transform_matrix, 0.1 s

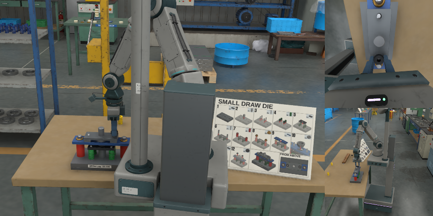R 269 328 151, 0 0 -100, 98 22 0, 28. Base. Camera -1068 -55 809, 92 13 -37, 15 -99 3
matrix: -0.221 0.975 0.004 0.269 0.975 0.221 0.002 0.328 0.001 0.004 -1.000 0.151; gripper: 0.028
base: 0.000 0.000 0.000

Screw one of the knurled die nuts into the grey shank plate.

matrix: 0.296 0.955 0.004 0.269 0.955 -0.296 0.000 0.329 0.001 0.004 -1.000 0.150; gripper: 0.018
